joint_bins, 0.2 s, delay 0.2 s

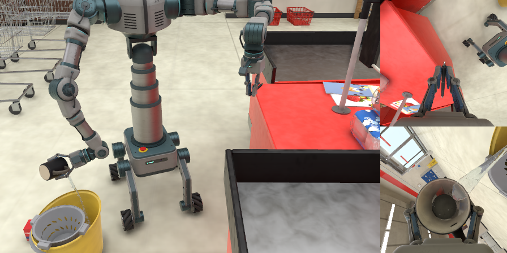R joints 40 29 -122 60 -151 101 120, 251 -483 491, 4 -97 -22, 55 21 -81, 76. L joints 100 41 -98 79 -87 91 -13, 579 279 886, -6 8 -100, -78 -62 0, 11. Torso joints 281. Base. Camera 1582 -316 1405, -81 29 -50, 34 94 -1

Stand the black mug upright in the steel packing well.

117 110 124 92 132 133 139 175 127 128 128 128 128 128 128 0 129 128 128 128
